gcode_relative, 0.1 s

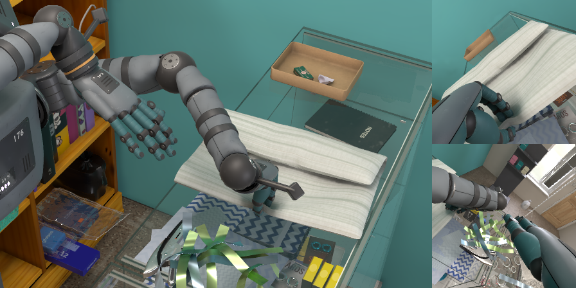R 318 60 1224, 0 0 -100, 100 0 0, 29, tips 55 104 75, 27 143 97, 4 153 102, -18 145 97, -40 121 88. L 522 249 997, -1 10 -99, 6 -99 -10, 14, tips 15 -29 125, 24 -57 126, 6 -58 126, -10 -40 66, -21 -39 60. Camera 862 -734 2009, -32 70 -64, 89 45 4

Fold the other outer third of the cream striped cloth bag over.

T1 G91 G1 X0.0 Y0.0 Z0.0 A0.0 B0.0 C0.0 S29.2
T2 G91 G1 X0.0 Y0.0 Z0.0 A0.0 B0.0 C0.0 S2.2
T2 M100 (thumb) 0.0 -1.1 0.1
T2 M100 (index) -0.9 2.7 0.2
T2 M100 (middle) 0.0 1.3 0.3
